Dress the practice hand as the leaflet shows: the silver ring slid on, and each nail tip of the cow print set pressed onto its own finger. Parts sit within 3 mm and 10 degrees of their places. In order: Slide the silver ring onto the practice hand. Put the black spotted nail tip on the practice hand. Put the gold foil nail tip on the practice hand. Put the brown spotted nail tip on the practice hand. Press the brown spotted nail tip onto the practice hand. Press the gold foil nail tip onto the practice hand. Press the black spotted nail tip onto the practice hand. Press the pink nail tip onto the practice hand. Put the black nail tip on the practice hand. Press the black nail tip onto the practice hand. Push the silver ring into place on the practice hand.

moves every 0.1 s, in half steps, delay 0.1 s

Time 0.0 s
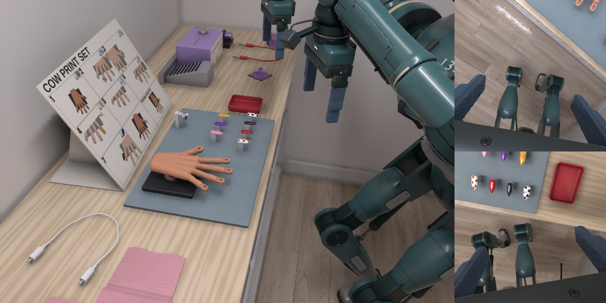C537 R530608505500600500482500598110e582547559 L544602421500600500481500598110e579575361

hold
E500510
E500535
E500564
E499584
E499581
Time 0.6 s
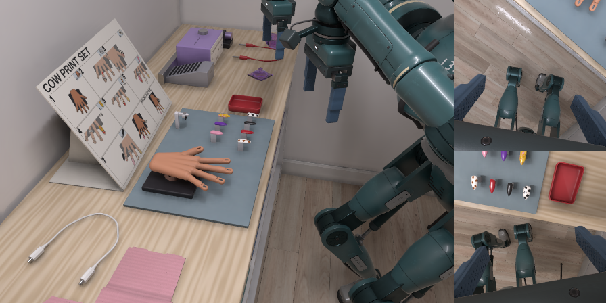C537 R530608505500600500482500598110e582547559 L544602421500600500481500598110e579575361

E499559
hold
hold
hold
hold
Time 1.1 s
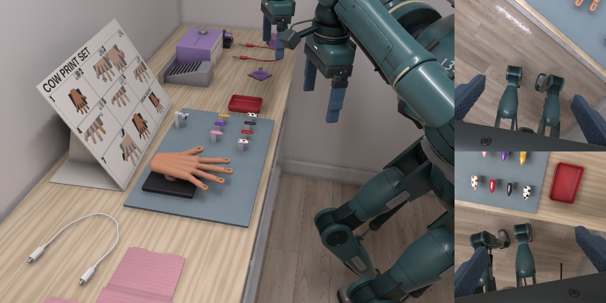C537 R530608505500600500482500598110e582547559 L544602421500600500481500598110e579575361

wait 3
B503503500
B510510500
B518519500
B525526500
B529530500
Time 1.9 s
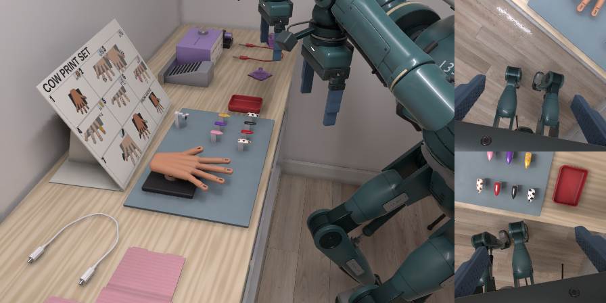C537 R526608499500600500482500598110e577547551 L540602415500600500481500598110e574575353

B529530500
B527528500
B523524500
B516517500
B507508500
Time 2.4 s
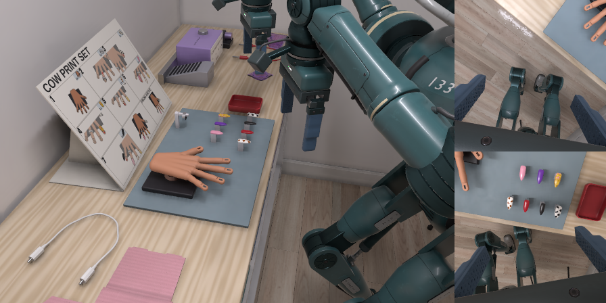C537 R514608481500600500482500598110e566547535 L528602397500600500481500598110e563575337

hold
hold
hold
hold
hold
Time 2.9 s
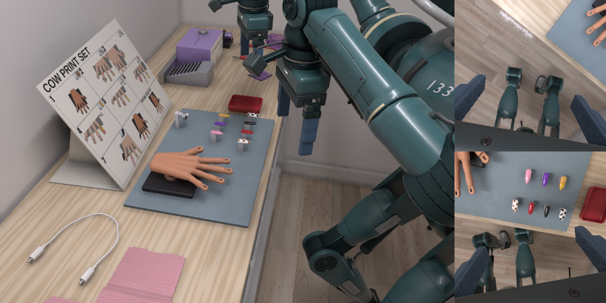C537 R515608481500600500482500598110e566547535 L529602397500600500481500598110e563575337

hold
E499495
E494475
E486446
E478419
E476409
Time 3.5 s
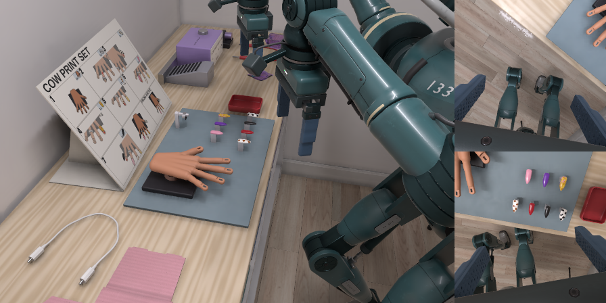C537 R515608481500600500482500598110e566547534 L529602397500600500481500598110e563575336

E479422
hold
hold
hold
hold
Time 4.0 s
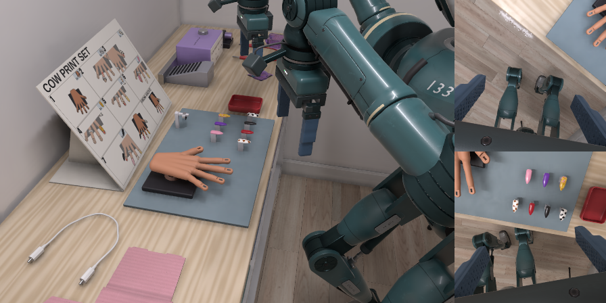C537 R515608481500600500482500598110e566547534 L529602397500600500481500598110e563575336

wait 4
R498500502
R498496509500504502500
R497494517498506502500
R496492523497508505500
R493490530497512505500e521502516
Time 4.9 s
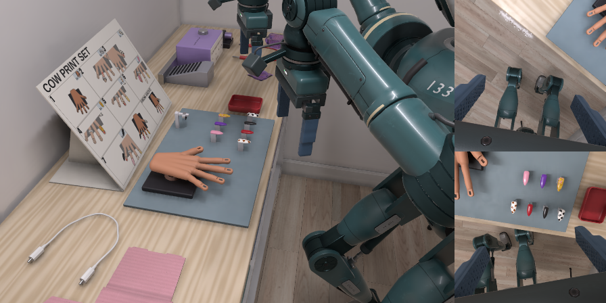C537 R514607483499600499485501599110e568548537 L529602397500600500481500598110e563575336

R493488536497516505500e526500518
R492486544497518507500e529504523
R493486550495518507500e532510531
R494486556493520507500e535514534
R495488558491524508500e537518536
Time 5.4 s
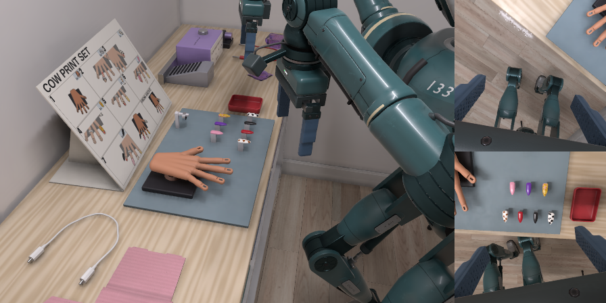C537 R512604494492600495500505600110e576550544 L529602397500600500481500598110e563575336

R497490562491524508500e540522537
R498494564489524508500e542528537
R500498563487526507500e540534539
R502504563485526505500e538540540
R503510558485524505500e536546538
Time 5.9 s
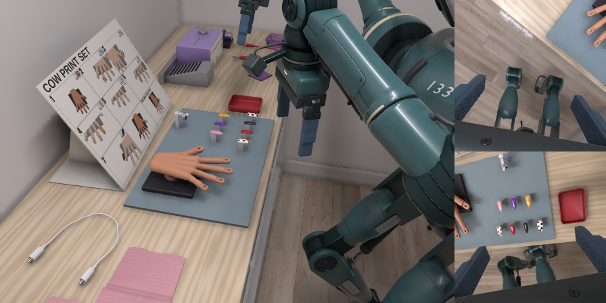C537 R512602511483598487523516596110e587559555 L529602397500600500481500598110e563575336

R504516552482522503500e531552537
R502520544482522501500
R501528536480520502500
R497534527480518502500e512570530
R494536513480514500500e503572526
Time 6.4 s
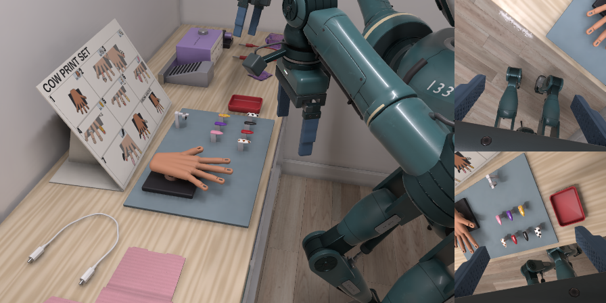C537 R512608523476593473540534585110e594575564 L529602397500600500481500598110e563575336

R490538500479510498500e493568520
R486540488479508498500e485570515
R481538475481504497500e473568509
R478534461485500497500e464566505
R476530450487498496500e457558498
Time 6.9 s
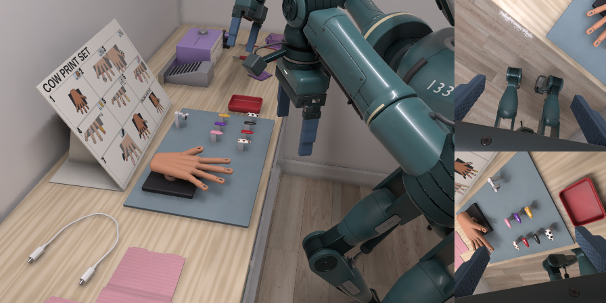C537 R509618521476587458547549574110e588594567 L529602397500600500481500598110e563575336

R474524440487494498500e450548491
R475518433491492498500e444540486 Le500498502
R476512427496490499500e442530484
R474504417498488502500e433520478
R477502421502488502500e436508475
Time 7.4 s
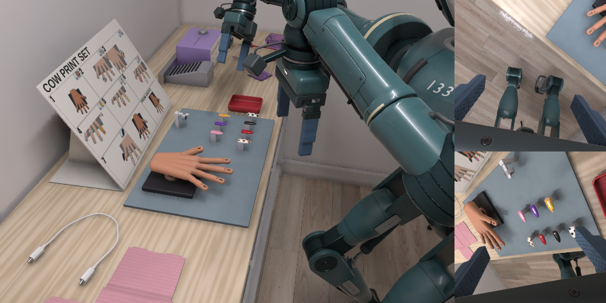C537 R502623503480584450543554573110e572603563 L529602397500600500481500598110e563575336

R482500428507488503500e442494472 Le502500500
R485498434511488504500e444486472
R487496443518488507500e450478471 Le502498500
R489498453520488507500e456470470
R489496461522492508500e465464474
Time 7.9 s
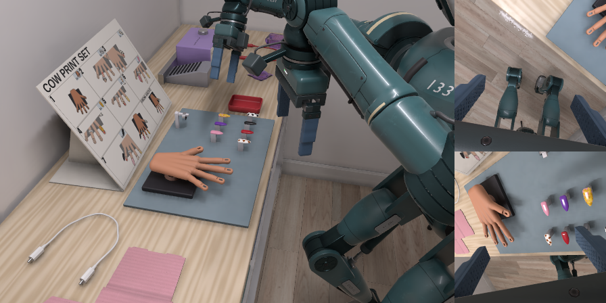C537 R497623485483589457532546583110e558599556 L529602397500600500481500598110e563575336

R489496472524494510500e469458473
R488494480525494512500e472456473
R488494488525494512500e479456475
R489492494525496512500e483458477
R487488498525498512500e488456478
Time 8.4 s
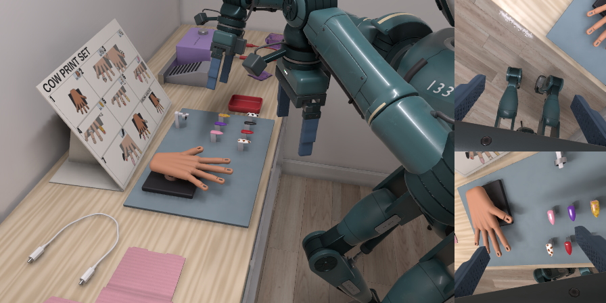C537 R494622480476594477523529593110e551588549 L529602397500600500481500598110e563575336

R488486502522500510500e492458481
R487486507522502510500e495460483
R488486510520502510500e497466484
R490486510518500511500e501466486
R492486510516502509500e504468489
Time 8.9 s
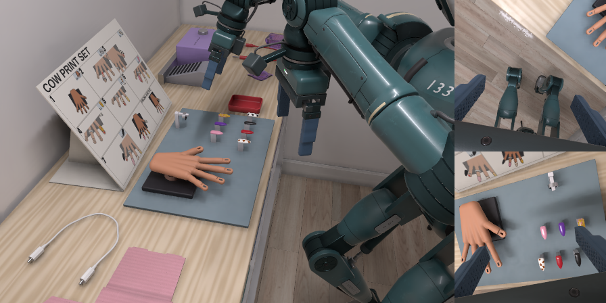C537 R491618481467594496522511597110e550577544 L529602397500600500481500598110e563575336

R492486510514502508500e502472489
R494488509511502506500e502478491
R494490509509502506500e503484493
R495492507507502505500e503488495
R497494505505500503500e501490496
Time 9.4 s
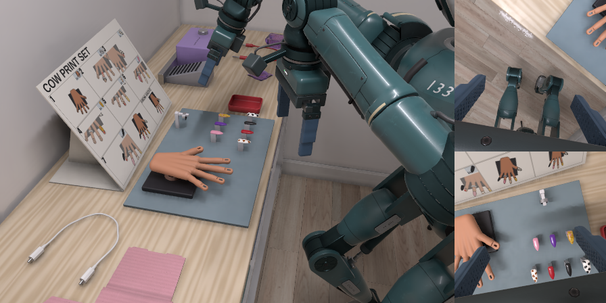C537 R489615484461592508523501597110e550571542 L528602397500600500481500598110e563575336

hold
hold
hold
R493512507499500494460
R485524517497500486500
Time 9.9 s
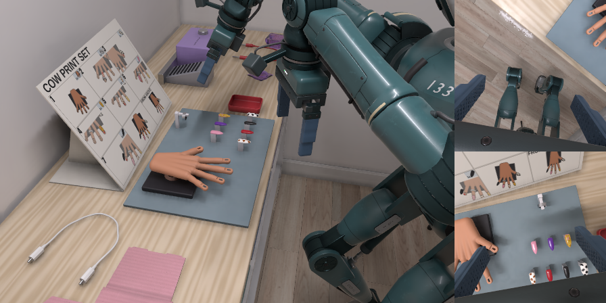C537 R488615484460591509523501597110e550571542 L529602397500600500481500598110e563575336

R476534525497500482500
R475538527496500480500
R475538527494500479500
R475538527494500479500
R476534523497500482500
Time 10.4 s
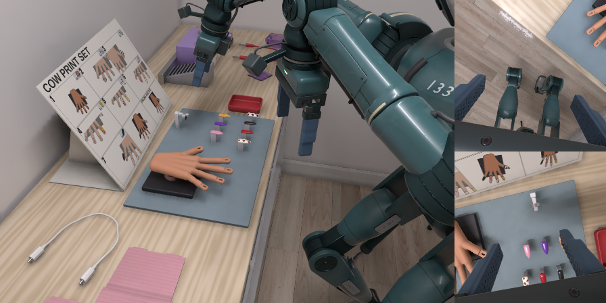C537 R482624491477597505523501597070e547576541 L529602397500600500481500598110e563575336

R481528518497500486500
R490516510499500492500
hold
hold
hold
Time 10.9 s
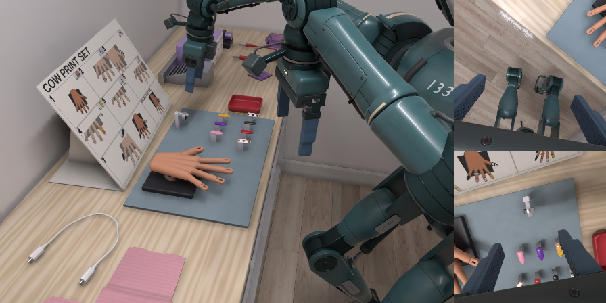C537 R479629494486599503523500597070e545578539 L529602397500600500481500598110e563575336

hold
R494512501499500496472
R490524502499500492500
R487534505498500490500
R487538505498498490500
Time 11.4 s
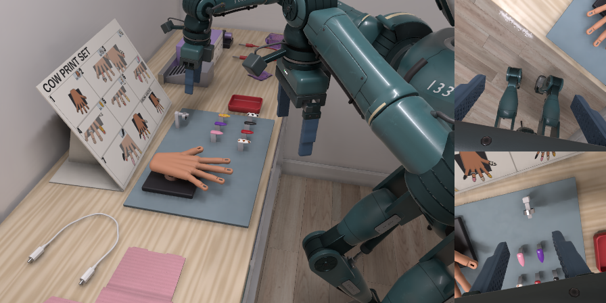C537 R477633495491600502523500597047e543580538 L528602397500600500481500598110e563575336

R484542503498498490500
R484542503498498490500
R486536503498500490500
R491528504499500492500
R494516501
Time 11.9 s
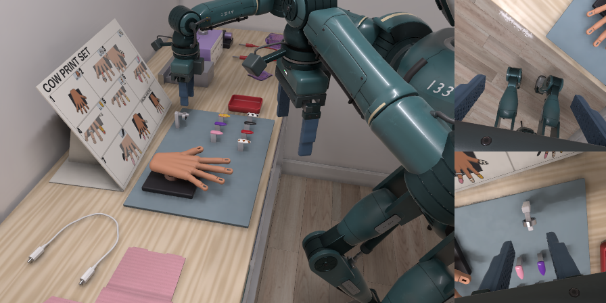C537 R474643496500600500522500598042e538584533 L528602397500600500481500598110e563575336

R498506500
hold
hold
hold
R500506500500500500490
R500514500
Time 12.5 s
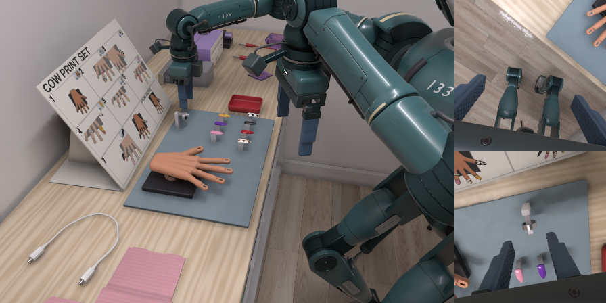C537 R473644496500600500522500598037e538585533 L529602397500600500481500598110e563575336

R500522500e500502500
R500524500e500502500
R500526500
R500528502500502500500
R500526502
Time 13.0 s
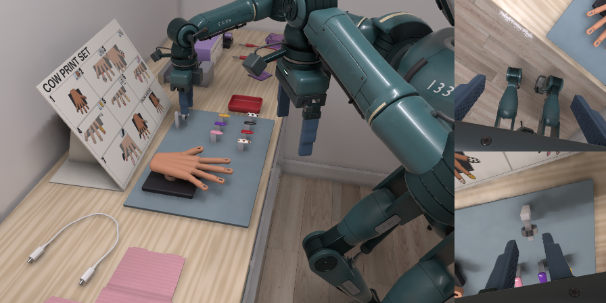C537 R473651496500600500522500597032e537587533 L529602397500600500481500598110e563574336

R500524500
R500522500
R500518500
R500510500
hold
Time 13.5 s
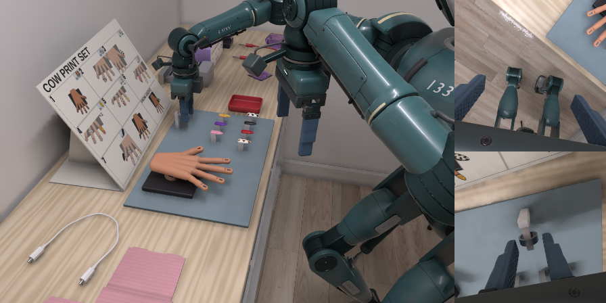C537 R473656496500600500523500597032e537589533 L529602397500600500481500598110e563574336

hold
R500500500500500500495
hold
R500500500500500500495
hold
R500500500500500500495
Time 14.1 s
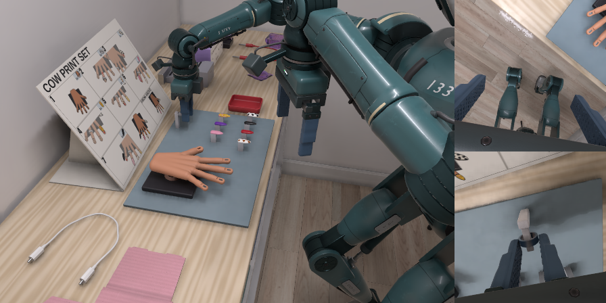C537 R473656496500600500523500597023e537589533 L529602397500600500481500598110e563574336

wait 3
R502498500500500500505 L502500498
R508496499 L503500493
R516496497 L506500489e512492490
R523498494 L509500484e519486484
R526498495 L512500479e525484479
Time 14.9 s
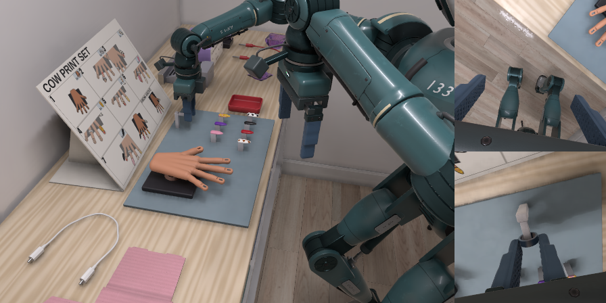C537 R477656495500600500523500597023e538588535 L530602394500600500481500598110e566573334

R523496494 L514500475e530482476
R521490494 L515500471e534480475
R521480492 L518500466e536482475
R524470487 L518500466e540484472
R527466481 L520500464e540486474
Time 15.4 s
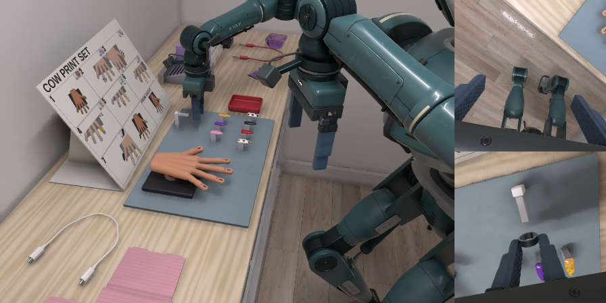C537 R483651493500600500523500597023e541586538 L534602386500600500481500598110e575568327

R525466473 L520500464e536494473
R526464465 L520500464
R523466459 L520500464
R522470455 L520500464
R523472451e494478481 L520500466
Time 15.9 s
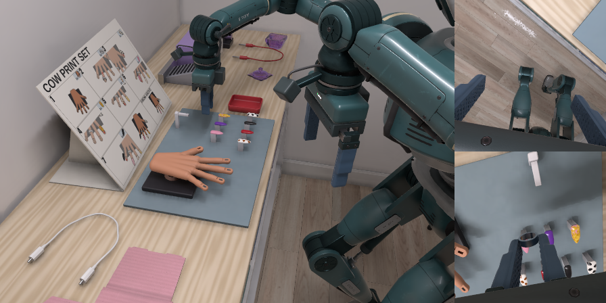C537 R489643483500600500523500597023e541582537 L539602376500600500481500598110e583569320

R521472449 L518500466
R519476448 L517500470
R517478450 L514500475e528496485
R515482452 L512498477e528490489
R514484455498502500500 L511498482e523492492
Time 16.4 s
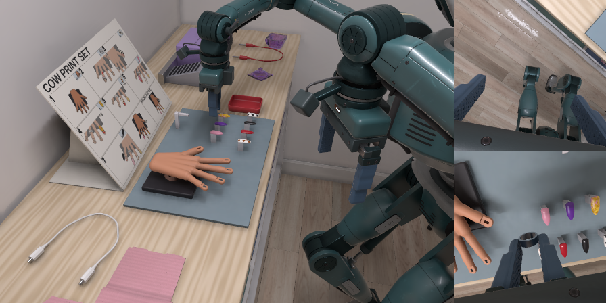C537 R494636470500600500523500597023e538577530 L543602369500600500481500598110e590570315

R509488462 L506500487e513498495
R507490470 L503500493
R505494483 L501500496
L502500498
hold
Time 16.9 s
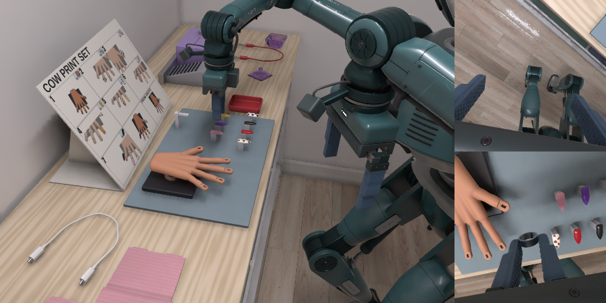C537 R496634463500600499524501597023e537575526 L545602367500600500481500598110e593570314

hold
R508504486
R517510470500502500500
R525514459500504500500
R530516454500506500500
R534518453500506500500
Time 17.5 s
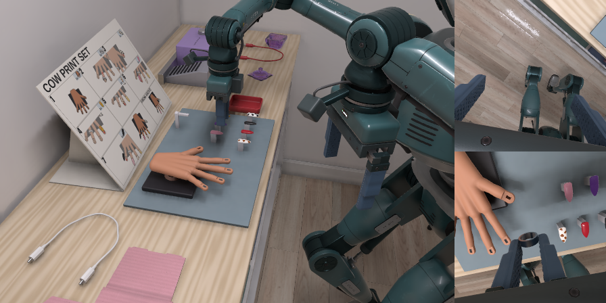C537 R500636456500600500526501597023e535575522 L544602367500600500481500598110e593570314

R532516453500506500500
R528514456e492490469
R522512465500504500500e493492473
R512506479
hold
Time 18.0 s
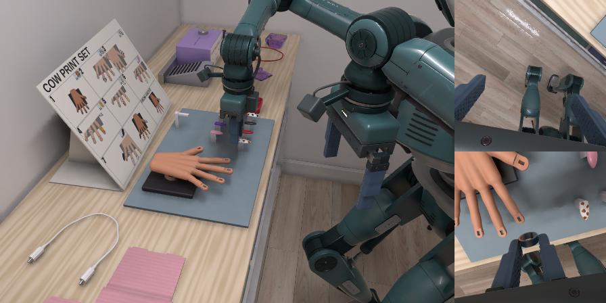C537 R507640445500600500530500595023e532574515 L545602367500600500481500598110e593570314

R500500500
hold
R500502498
R499506482500504500500
R497510464500508500500
R496514448500510500500
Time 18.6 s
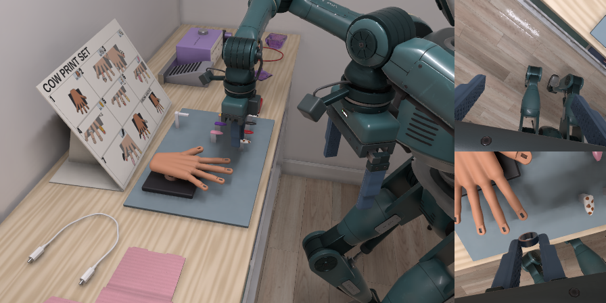C537 R507641442500600500532500595023e531574511 L545602367500600500481500598110e593570314

R497516440500512500500
R496516436500514500500
R494516438498514500500
R496516446498512500500
R496512456500510502500
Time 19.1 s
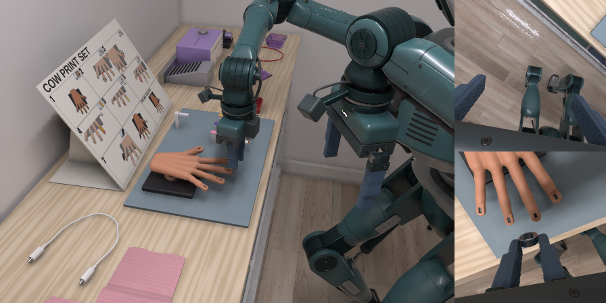C537 R506645426500600500543500590023e527577496 L544602367500600500481500598110e593570314

R498506476e501498473
R500502492e502494491
R500500500498500500500
hold
hold
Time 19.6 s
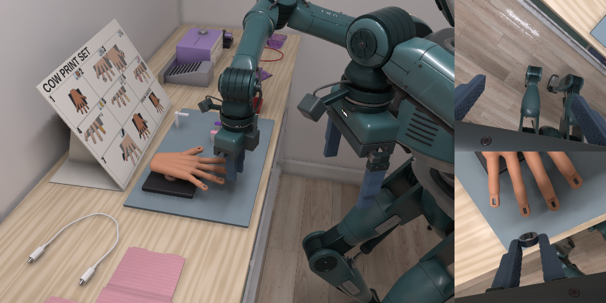C537 R505646422499600500546501589023e527577492 L545602367500600500481500598110e593570314

R498510500
R498520502
R496528503
R494530503
R493528503
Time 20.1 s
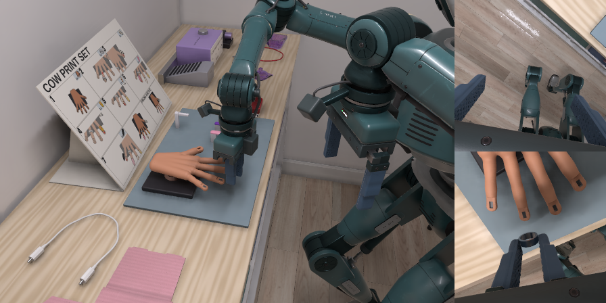C537 R505651422499600500546500589023e527580492 L544602367500600500481500598110e593570314

R491522506
R493512505
hold
hold
hold
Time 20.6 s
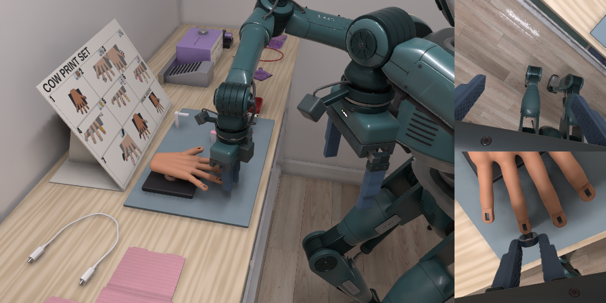C537 R503655423499600500546501589023e526581493 L544602367500600500481500598110e593570314

hold
R496500501
R494500501
R493500503
R491500504
R491500506
R493500505
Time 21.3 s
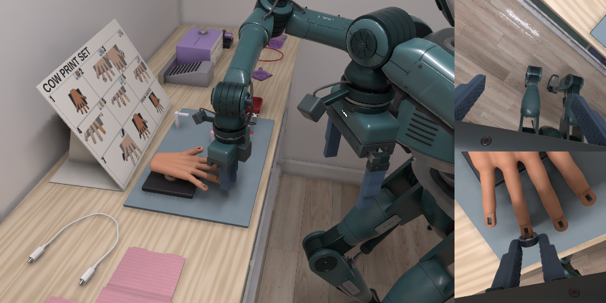C537 R501655424499600500546501589023e526582493 L544602367500600500481500598110e593570314

R493500503
R491500504
R491500504
R493500505
R493500505
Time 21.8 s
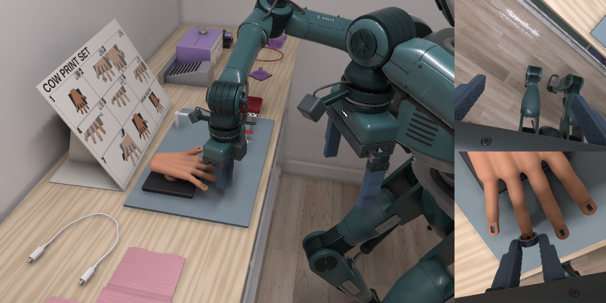C537 R499655425500600500546501589023e526582493 L544602367500600500481500598110e593570314

R493500503
R491500504
R493500503
R493500503
R491498504
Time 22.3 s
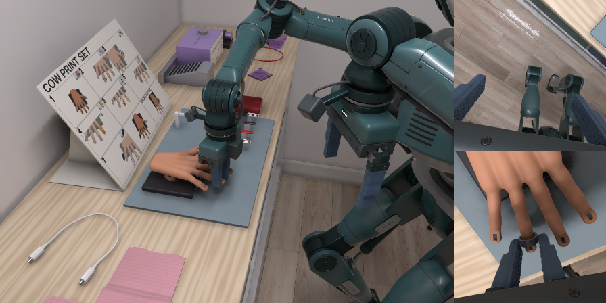C537 R497655426500600500546501589023e526583494 L544602367500600500481500598110e593570314

R491498506
R493500505
R493500503
R502500500
R506500497
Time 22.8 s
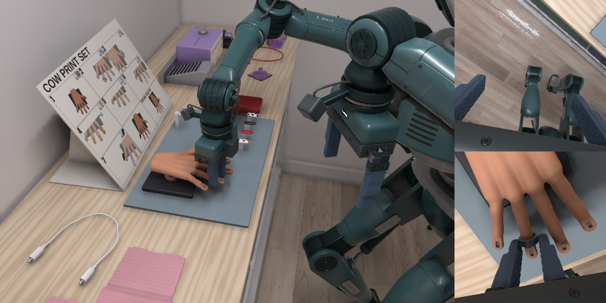C537 R495655427500600500546500589023e526583494 L544602367500600500481500598110e593570314

hold
hold
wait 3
R498500500
R496500501
R496500501
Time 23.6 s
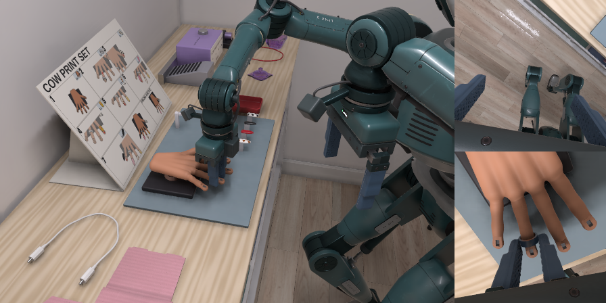C537 R495655427499600500546501589023e526583494 L544602367500600500481500598110e593570314

R496500501
R496500503
hold
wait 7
R498500500
R496500501
